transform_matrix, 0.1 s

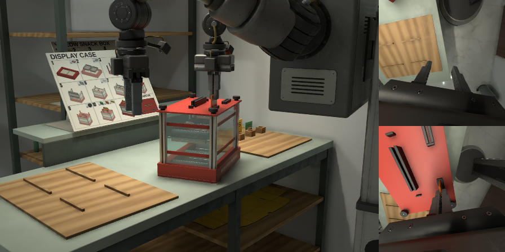R 393 -60 254, 0 0 -100, -99 -17 0, 3. L 401 319 275, 0 0 -100, -80 59 0, 49. Base. Camera -217 1101 454, 50 -84 -22, -86 -51 0
right matrix: 0.172 -0.985 -0.003 0.393 -0.985 -0.172 0.005 -0.060 -0.005 0.002 -1.000 0.254; gripper: 0.003
left matrix: -0.595 -0.804 0.003 0.401 -0.804 0.595 -0.001 0.319 -0.001 -0.003 -1.000 0.275; gripper: 0.049
base: 0.000 0.000 0.000

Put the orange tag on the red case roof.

right matrix: 0.172 -0.985 -0.002 0.393 -0.985 -0.172 0.005 -0.061 -0.005 0.002 -1.000 0.252; gripper: 0.000
